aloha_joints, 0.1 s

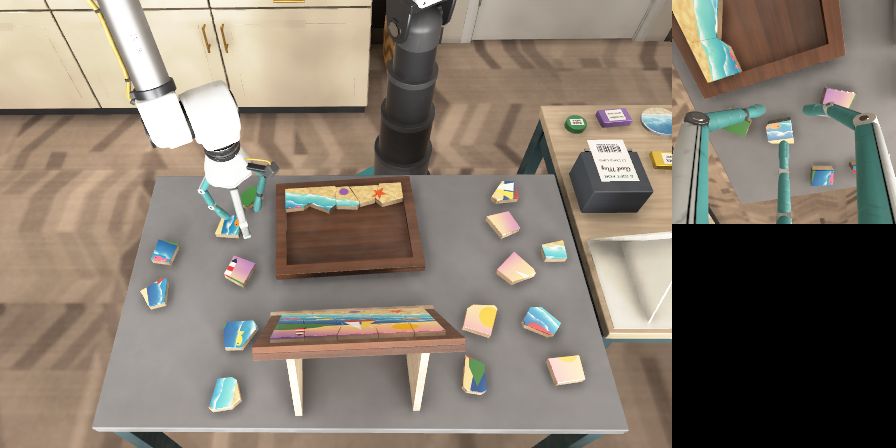R joints 12 119 -75 115 -78 26 -110, 158 -542 883, 0 0 -100, 26 -97 0, 59, tips 0 -36 200, 31 18 200, -31 18 200. Torso joints 451. Base. Camera 767 -687 1734, -48 29 -83, 53 85 -2
[0.218, 2.068, -1.315, 2.010, -1.368, 0.448, -1.923, 0.34, 0.000, -0.036, 0.200, 0.031, 0.018, 0.200, -0.031, 0.018, 0.200, 0.451, 0.000, 0.000, 0.000]

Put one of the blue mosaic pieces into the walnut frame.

[0.395, 2.073, -1.511, 1.887, -1.181, 0.481, -2.425, 0.34, 0.000, -0.036, 0.200, 0.031, 0.018, 0.200, -0.032, 0.018, 0.200, 0.451, 0.000, 0.000, 0.000]
